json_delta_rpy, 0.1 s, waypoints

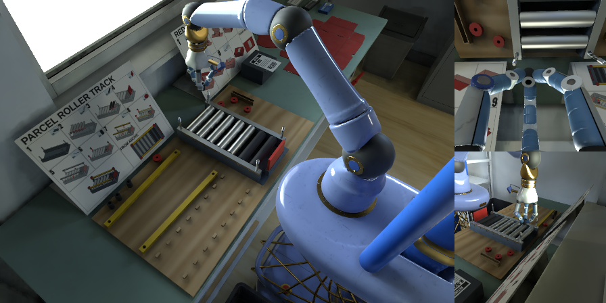R 643 -108 173, -1 -1 -100, 51 86 -1, 12, tips 0 -16 146, 11 6 146, -12 6 146. Base. Camera 78 549 900, 35 -50 -79, -82 -57 0

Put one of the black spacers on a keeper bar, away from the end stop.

{"arm": {"position": {"x": -0.7, "y": -28.7, "z": -10.3}, "rotation": {"roll": -0.4, "pitch": -0.3, "yaw": -4.5}, "grip": 0.00, "thumb": {"thumb_x": 0.0, "thumb_y": 8.0, "thumb_z": -3.8}, "index": {"index_x": -6.7, "index_y": -5.8, "index_z": -3.8}, "middle": {"middle_x": 6.8, "middle_y": -5.2, "middle_z": -4.0}}, "base": {"forward": 0.4, "left": 0.1, "turn_left": 0.0}}
